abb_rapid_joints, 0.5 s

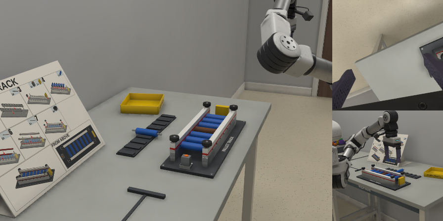R joints -54 106 51 119 54 114 102, 553 -49 1069, 0 0 -100, 0 100 0, 110. Torso joints 530. Base. Camera 91 1325 1354, 54 -77 -34, -82 -57 -1
MoveAbsJ [-54.3,105.7,50.6,119.4,54.2,113.5,101.6], vmax, fine, tool0;
g_MoveTo 110.0;
Set_torso [530.0];
Set_base [0.0,0.0,0.0];

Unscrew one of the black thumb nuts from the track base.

MoveAbsJ [-54.4,105.7,50.6,119.3,54.3,113.5,101.6], vmax, fine, tool0;
Set_base [6.1,-3.4,2.6];
